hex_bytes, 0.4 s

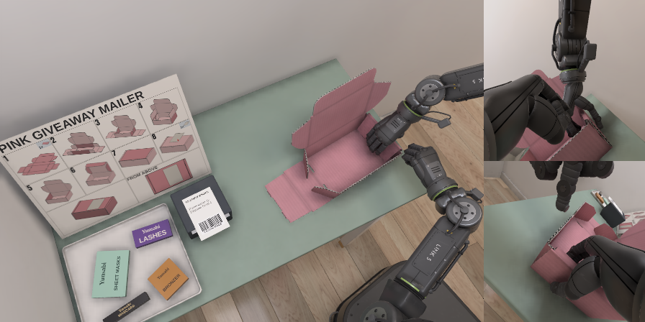R 387 935 466, 1 100 0, -81 1 -58, 26, tips 13 20 104, 18 58 106, 3 58 105, -10 58 102, -23 60 92. L 420 851 407, -22 75 63, 25 66 -71, 0, tips 18 -37 67, 15 -40 104, 5 -36 63, -9 -34 55, -19 -33 51. Base. Camera 1738, 0 91 41, 100 0 0

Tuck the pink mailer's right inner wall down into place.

79E7E88157F180881CB138008008008008008008008008008008008008008008007F27F587B5617FA80DFFF800800800800800800800800800800800800800800800800800800
